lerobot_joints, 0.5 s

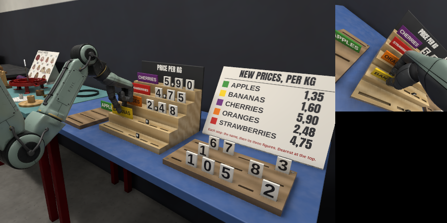R joints -24 9 131 -12 -99 8, 540 179 96, 9 -2 -100, 98 16 9, 0, tips 19 46 149, 22 66 151, 8 53 78, -14 50 69. Torso joints 558. Base. Camera 189 -633 369, 56 77 -31, 81 -58 2
{"j1.pos": -24.2, "j2.pos": 9.4, "j3.pos": 130.7, "j4.pos": -11.6, "j5.pos": -99.2, "j6.pos": 8.4, "grip.pos": 0, "thumb_x.pos": 19.1, "thumb_y.pos": 46.2, "thumb_z.pos": 149.2, "index_x.pos": 21.8, "index_y.pos": 66.4, "index_z.pos": 150.7, "middle_x.pos": 8.3, "middle_y.pos": 52.9, "middle_z.pos": 78.5, "ring_x.pos": -13.6, "ring_y.pos": 50.1, "ring_z.pos": 69.5, "t1.pos": 558.0, "forward.pos": 0.0, "left.pos": 0.0, "turn_left.pos": 0.0}

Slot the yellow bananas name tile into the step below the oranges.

{"j1.pos": -23.5, "j2.pos": 8.8, "j3.pos": 130.5, "j4.pos": -10.3, "j5.pos": -98.2, "j6.pos": 9.0, "grip.pos": 0, "thumb_x.pos": 19.6, "thumb_y.pos": 50.8, "thumb_z.pos": 147.7, "index_x.pos": 22.3, "index_y.pos": 61.9, "index_z.pos": 149.2, "middle_x.pos": 8.3, "middle_y.pos": 52.8, "middle_z.pos": 78.3, "ring_x.pos": -13.6, "ring_y.pos": 51.1, "ring_z.pos": 69.5, "t1.pos": 558.0, "forward.pos": -0.2, "left.pos": 0.0, "turn_left.pos": 0.0}
